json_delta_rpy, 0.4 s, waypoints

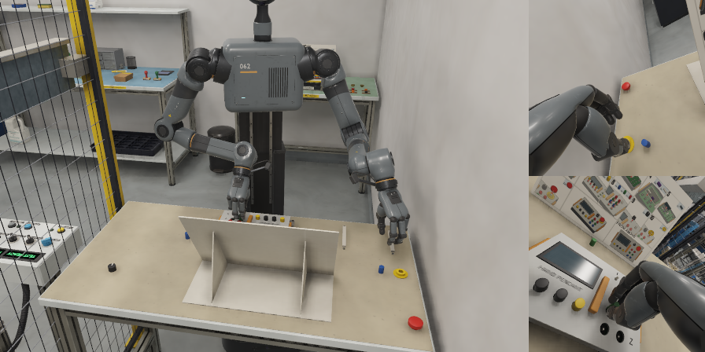R 314 -98 61, 0 0 -100, 94 -35 0, 6, tips 17 34 123, 24 54 125, 6 58 124, -14 43 56. L 594 327 140, 0 0 -100, -97 -26 0, 35, tips 17 -21 123, 26 -72 125, 6 -72 125, -13 -40 66. Camera 1590 -120 863, -89 7 -45, 8 100 0

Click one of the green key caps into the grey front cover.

{"right": {"position": {"x": 0.0, "y": 0.1, "z": -2.4}, "grip": 0.00, "thumb": {"thumb_x": 1.8, "thumb_y": 19.0, "thumb_z": -7.0}, "index": {"index_x": -1.0, "index_y": -10.1, "index_z": -4.0}, "middle": {"middle_x": 0.0, "middle_y": -10.0, "middle_z": -5.0}, "ring": {"ring_x": 0.1, "ring_y": 0.1, "ring_z": 0.0}}, "left": {"position": {"x": -0.1, "y": -0.1, "z": -0.3}, "thumb": {"thumb_x": 0.1, "thumb_y": -0.4, "thumb_z": 0.0}, "index": {"index_x": -0.2, "index_y": -0.1, "index_z": 0.0}, "middle": {"middle_x": 0.0, "middle_y": 0.7, "middle_z": -0.1}, "ring": {"ring_x": -0.1, "ring_y": 0.0, "ring_z": 0.1}}}
